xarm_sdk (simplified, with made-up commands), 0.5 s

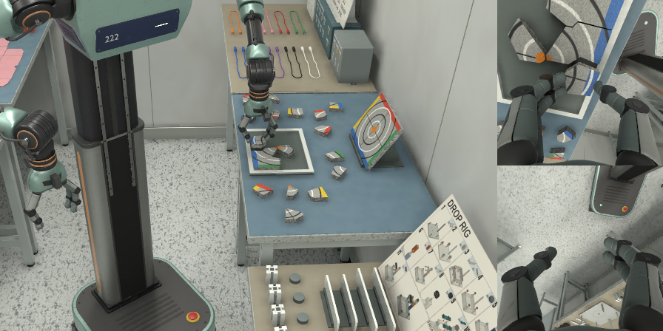R 235 -320 165, 0 2 -100, -19 98 2, 70, tips 0 -44 146, 12 43 147, -12 43 147. L 135 390 53, 1 2 -100, -37 -93 -2, 39, tips 0 28 145, 12 -28 146, -12 -28 146. Base. Camera 1343 -677 1111, -61 53 -59, 63 78 4
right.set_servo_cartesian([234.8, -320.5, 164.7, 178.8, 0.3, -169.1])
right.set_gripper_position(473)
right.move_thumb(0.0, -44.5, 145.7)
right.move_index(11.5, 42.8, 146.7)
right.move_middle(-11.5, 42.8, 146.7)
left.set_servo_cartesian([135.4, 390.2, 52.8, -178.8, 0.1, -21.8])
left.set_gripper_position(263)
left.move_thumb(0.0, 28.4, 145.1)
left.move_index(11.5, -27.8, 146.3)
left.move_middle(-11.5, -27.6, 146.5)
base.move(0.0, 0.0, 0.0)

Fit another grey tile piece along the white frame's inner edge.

right.set_servo_cartesian([234.9, -320.4, 164.7, 178.8, 0.2, -169.1])
right.set_gripper_position(476)
right.move_thumb(0.0, -44.3, 145.7)
right.move_index(11.5, 43.2, 146.7)
right.move_middle(-11.5, 43.2, 146.7)
left.set_servo_cartesian([136.6, 389.6, 52.0, -178.8, 0.1, -21.8])
left.set_gripper_position(161)
left.move_thumb(0.0, 18.4, 142.8)
left.move_index(11.5, -19.3, 144.3)
left.move_middle(-11.5, -20.2, 145.0)
base.move(0.1, 0.0, 0.0)
